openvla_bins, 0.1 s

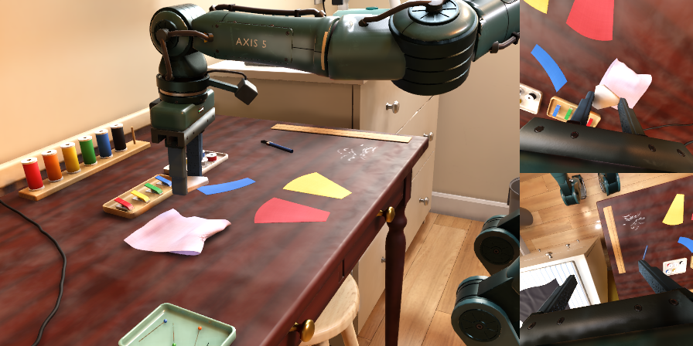R 180 -356 988, 7 92 39, -51 37 -77, 110. L -105 8 712, -3 90 43, -27 41 -87, 43. Camera 352, -7 -92 -39

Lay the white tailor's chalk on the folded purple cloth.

128 128 128 128 128 128 255 121 140 126 128 128 128 87
